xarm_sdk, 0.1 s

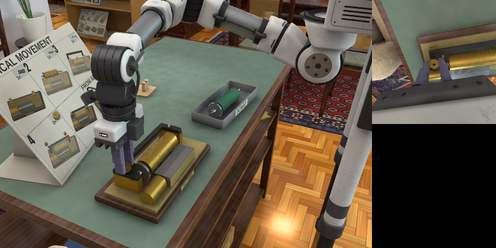R 548 408 936, 0 0 -100, 8 -100 0, 24. Base. Camera 172 869 1391, 38 -76 -52, -89 -45 0
arm.set_servo_cartesian([548.5, 408.4, 935.8, -180.0, 0.0, 4.8])
arm.set_gripper_position(182)
base.move(0.0, 0.0, 0.0)

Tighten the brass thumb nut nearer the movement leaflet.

arm.set_servo_cartesian([549.4, 408.8, 935.8, -179.9, 0.0, 5.3])
arm.set_gripper_position(298)
